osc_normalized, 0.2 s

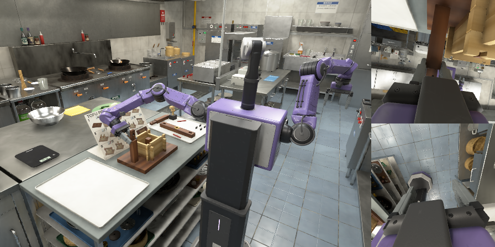R 528 -363 378, 0 0 -100, 0 -100 0, 94. L -130 576 171, 0 -87 -50, 100 0 0, 35. Base. Camera -963 -268 805, 78 46 -42, 52 -86 2

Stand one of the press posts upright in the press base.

[0.000, 0.000, 0.000, 0.000, 0.000, 0.000, -1.00, 0.001, 0.000, -0.017, 0.000, 0.000, 0.000, 0.97, 0.000, 0.000, 0.000]
